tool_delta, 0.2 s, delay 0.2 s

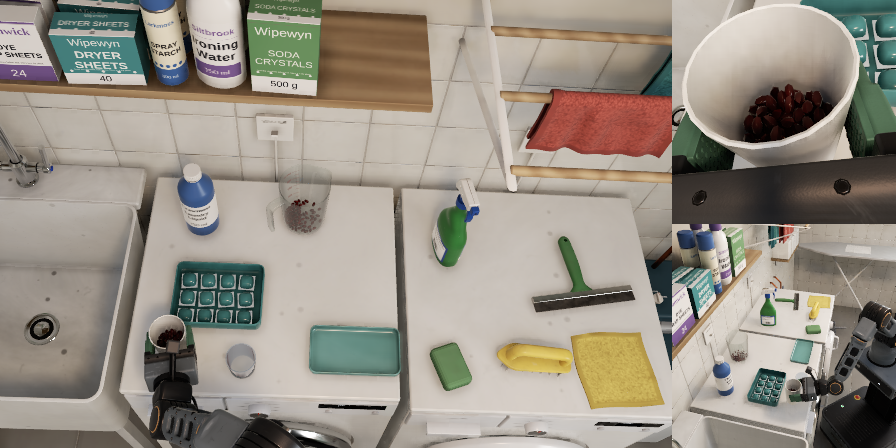R -260 1310 489, -19 26 95, 98 0 19, 66. Camera 1424, 5 86 51, 100 -6 0

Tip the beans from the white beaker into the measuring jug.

R544531504495500501495
